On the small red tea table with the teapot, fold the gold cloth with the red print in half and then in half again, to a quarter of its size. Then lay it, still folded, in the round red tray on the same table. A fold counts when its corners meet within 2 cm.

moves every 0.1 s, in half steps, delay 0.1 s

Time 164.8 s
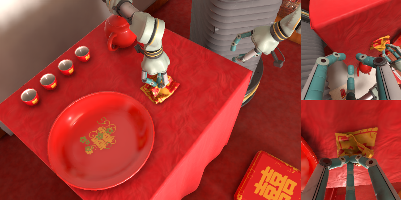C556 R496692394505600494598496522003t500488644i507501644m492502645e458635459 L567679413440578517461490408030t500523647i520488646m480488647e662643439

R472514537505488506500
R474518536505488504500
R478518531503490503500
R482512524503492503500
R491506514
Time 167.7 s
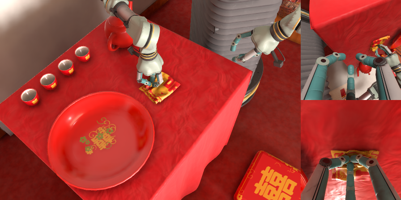C556 R490702402502600499595499532007t500487644i510504644m491505645e455637464 L567679413440578517461490408030t500523647i520488646m480488647e662643439

Rt500488502i512510502m487509502
R504496499t500491502i507505501m493505501
Rt500488502i508505501m492505501
R504498499t500490502i506503501m493504501
Rt500489501i505502500m491505501
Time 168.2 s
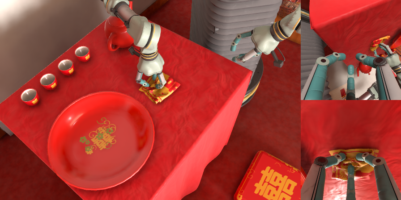C556 R491701401502600498595499532033t500475647i521512647m479512646e455637464 L567679413440578517461490408030t500523647i520488646m480488647e662643439

R504500499t500490500i505502500m492505500
R502500499t500491500m492504500
R504500499t500491500i505503500m491505500
R504498499i504503500
R504500499t500491500i507504500m493504500
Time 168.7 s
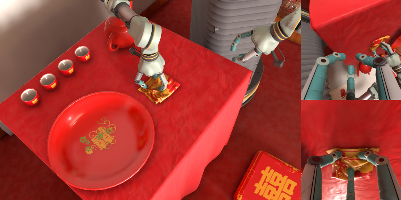C556 R491701401501600498595499532053t500464646i527515646m469518646e456637463 L567679413440578517461490408030t500523647i520488646m480488647e662643439

R502500499t500494500i506504500
R502500499t500495500i500501500
R504498499t500502500i502502500m502499500
R504500499t500502500i497498499m503498500
R506500500i499499500m502499500
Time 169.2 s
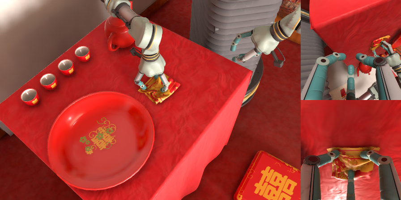C556 R492701400501600498595499532061t500460646i531518646m465520646e456637463 L567679413440578517461490408030t500523647i520488646m480488647e662643439

R508500502t500498500i504502500m498501500
R509498505t500497501i507505501m496502501
R509498505t500496501i508505501m496503501
R509500505t500494501i509506501m494504501
R509500505i508505500m494504500
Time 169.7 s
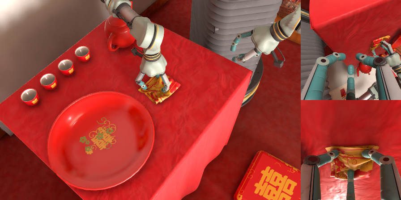C556 R493701400501600498595499532067t500457647i535520647m464520647e456637462 L567679413440578517461490408030t500523647i520488646m480488647e662643439

R509500505t500492500i510506500m491506500
R509500505t500494500i508506500m495503500
R509500505t500491500i510507500m496503500
R508500507t500491500i510507500
R508500507t500490500i512509499m497502500
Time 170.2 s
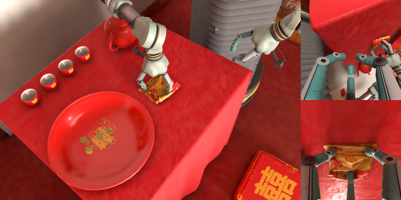C556 R495701401501600498595499532084t500449647i543523646m456525647e457638462 L567679413440578517461490408030t500523647i520488646m480488647e662643439

R508500507t500491500i511509499m497502500
R508500507t500491499i511510499m496502500
R508498507t500491499i511510499m494503500
R509498505m494504500
R509498505t500499501i508505499m492505500
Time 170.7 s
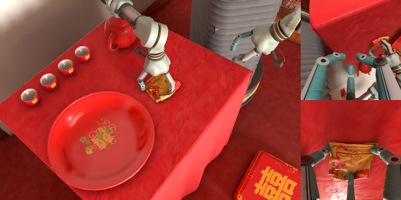C556 R496701402501600499595499532109t500435646i557535646m451528647e457638461 L567679413440578517461490408030t500523647i520488646m480488647e662643439

Rt500503501i505502499m492505499
R503500503t500504501i502500500m493504499
Ri496496501
Rt500507500i491493502m507496500
Rt500515500i480488502m519489500
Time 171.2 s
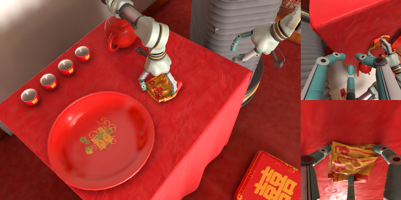C556 R497702402502600498595499532111t500439647i557534646m446532646e457638461 L567679413440578517461490408030t500523647i520488646m480488647e662643439

Rt500523499i471483500m530483498
Rt500520498i473484498m526485497
R501496502t500510498i485491498m514492497
R501488502t500498500i500500499m499500500
R501476502t500486502i514508502m484509503
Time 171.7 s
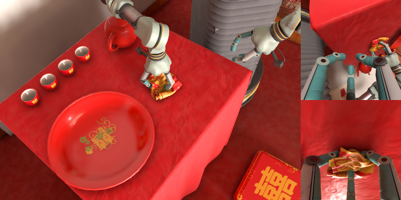C556 R497701402502600499595499532053t500462645i530517645m473516644e457638461 L567680413440578517461490408030t500523647i520488646m480488647e662643439

R502464501t500479502i521512502m476514503
R502456501t500483500i518510500m479512501
R502456501i511506499
R501460502
R501468502t500499500
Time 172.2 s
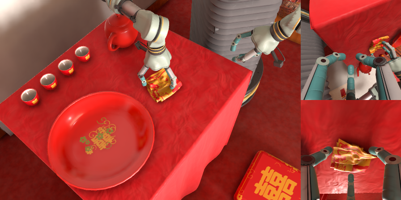C556 R497694402502600498595499532102t500440646i551529647m449530647e457635461 L567679413440578517461490408030t500523647i520488646m480488647e662643439

R501476502
R501484502
hold
hold
hold
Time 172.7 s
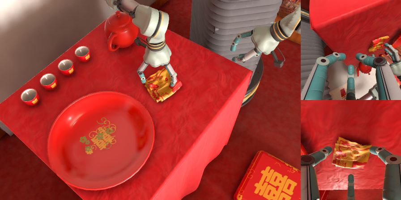C556 R497691402502600498595499532104t500440646i552530646m448530647e457633461 L567679413440578517461490408030t500523647i520488646m480488647e662643439

hold
R502498499500508500500t500510500i492496500m507496500
R506498495500518500500t500514500i489494500m511494500
R511498493501530502500t500511500i489494500m511494500
R514496490501536502500i489494500m510494500
R516496488501540504500t500502500i490494500m510494500
R514496488501540504500t500508500i490494500m510494500
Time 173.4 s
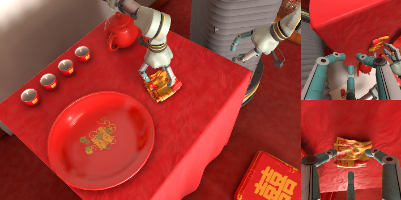C556 R498691400501600499598500518078t500453647i540523647m460524647e458634459 L567679413440578517461490408030t500523647i520488646m480488647e662643439

R514498490501540504500t500512500i490494500m510494500
R514498490501540502500t500512500i496497500m504497500
R514498490501542502500t500505500i496498500m504497500
R514498490501542502500t500505500i498499500m503498500
R514498488501542504500t500505499i493496498m507496498
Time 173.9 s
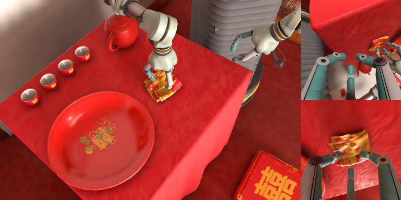C556 R501691397498600500599502486052t500466647i529516647m471517647e462635455 L567679413440578517461490408030t500523647i520488646m480488647e662643439

R514498488501540504500t500503500i499499500m501500500
R514498488501540502500t500506498i492495497m508496497
R512498489501540502500t500499500i502501501m498501501
R512498489503540503500
R514496490503540505500t500497501
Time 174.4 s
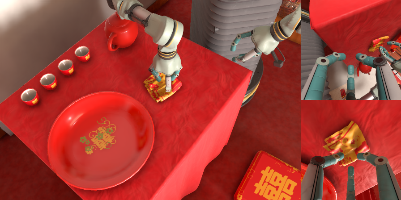C556 R504691394496600503588505453040t500471646i524513646m476514646e467636450 L567679413440578517461490408030t500523647i520488646m480488647e662643439

R514496490501540504500
R514496488501540504500
R511498491501534502500
R511498493501526502500
R505496497499514502500
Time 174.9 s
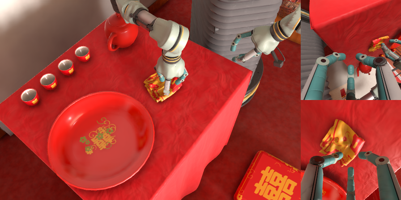C556 R506691391494600506572508431046t500469646i526515647m473515647e470637446 L567679413440578517461490408030t500523647i520488646m480488647e662643439

hold
R501496502
hold
hold
R503504503t500497500i503502500m497502500
R504510501499502498500
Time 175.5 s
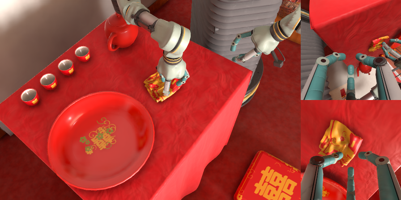C556 R507691391494600506567509426046t500469646i526515647m473515647e471637446 L567679413440578517461490408030t500523647i520488646m480488647e662643439

R506518502t500498500
R506524500497502497500
R506526500
R506526500497502497500
R504522499
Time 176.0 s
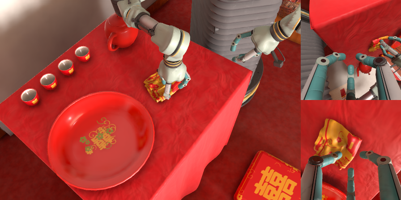C556 R508696391496600505566507426052t500466646i529517647m470517647e471640446 L567679413440578517461490408030t500523647i520488646m480488647e662643439

R504516501
R504508501498500499500
hold
R501498502
hold
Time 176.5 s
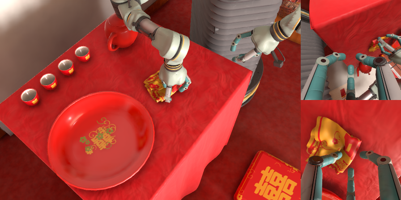C556 R508700390497600504566505425052t500466646i529517647m470517647e471643447 L567679413440578517461490408030t500523647i520488646m480488647e662643439

hold
R501500502
R501506502
R501510502
R501510502
R501508502
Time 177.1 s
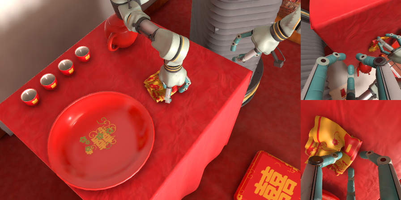C556 R508701390497600504566505425052t500466646i529517647m470517647e471644447 L567679413440578517461490408030t500523647i520488646m480488647e662643439

R501506502
R501506504
R498506506
R498504508t500501500i498499500m503499500
R496504507t500508498i490494497m511494497
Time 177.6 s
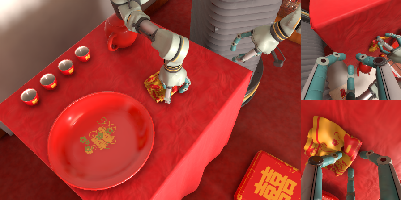C556 R508702390497600503566504425052t500467646i529517646m470517646e471644447 L567679413440578517461490408030t500523647i520488646m480488647e662643439

R495504509t500513496i483490494m517490494
R495504509t500518494i477487490m522487490
R498500508t500515495i483490492m516490492
R498500508t500512496i487493494m513493494
R498500508t500509498i493496498m508496498
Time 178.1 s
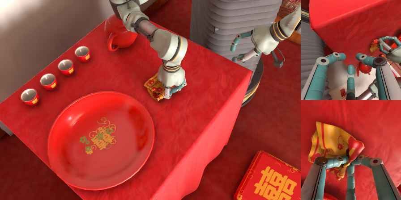C556 R507703392497600504566505425004t500485640i506504637m493504637e470644448 L567679413440578517461490408030t500523647i520488646m480488647e662643439

R498500508t500504500i498498501m502499501
R496502507t500506499i495496499m504497500
R495504509t500505500i497497501m502498501
R495504509t500505499i499498501m501499501
R495504509t500499501i504500503m496502503
